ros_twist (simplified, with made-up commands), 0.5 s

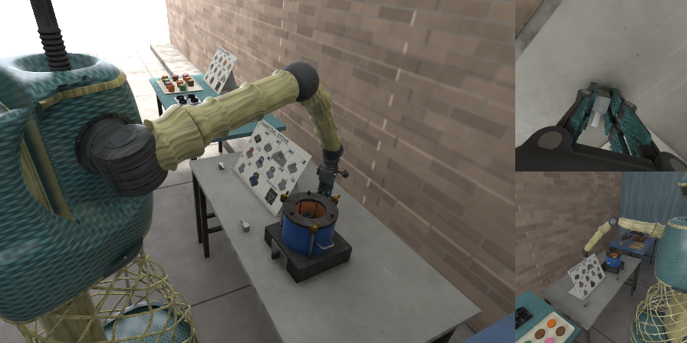R 904 -268 28, 0 0 -100, -99 -13 0, 22. Base. Camera -189 -813 892, 63 56 -54, 68 -74 3

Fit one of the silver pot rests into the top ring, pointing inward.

twist: {linear: {x: -0.004, y: -0.001, z: 0.124}, angular: {x: 0.00, y: 0.00, z: 0.00}}
gripper: {position: 0.009}
cmd_vel: {linear: {x: 0.000, y: 0.000}, angular: {z: 0.000}}
